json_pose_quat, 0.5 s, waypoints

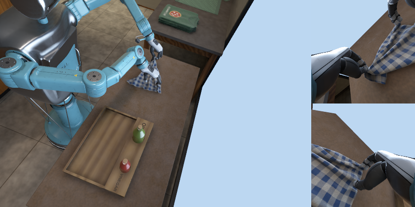R 607 72 47, 3 0 -100, 99 -13 3, 51, tips 15 14 124, 22 80 125, 4 80 125. L 588 280 58, 1 0 -100, -99 13 -1, 0, tips 14 -51 120, 21 -50 123, 4 -53 123. Base. Camera 636 -624 827, 2 58 -82, 97 18 15
{"right": {"position": [0.607, 0.072, 0.047], "rotation": [0.010, 0.751, 0.660, 0.011], "gripper": 0.051, "thumb": [0.015, 0.014, 0.124], "index": [0.022, 0.080, 0.125], "middle": [0.004, 0.080, 0.125]}, "left": {"position": [0.588, 0.280, 0.058], "rotation": [0.004, -0.659, 0.752, -0.001], "gripper": 0.000, "thumb": [0.014, -0.051, 0.120], "index": [0.021, -0.050, 0.123], "middle": [0.004, -0.053, 0.123]}, "base": [0.000, 0.000, 0.000]}

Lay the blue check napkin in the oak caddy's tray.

{"right": {"position": [0.577, 0.077, 0.043], "rotation": [0.004, 0.751, 0.660, 0.005], "gripper": 0.052, "thumb": [0.016, 0.013, 0.124]}, "left": {"position": [0.588, 0.281, 0.057], "thumb": [0.019, -0.066, 0.111], "index": [0.020, -0.039, 0.117], "middle": [0.005, -0.047, 0.120]}}
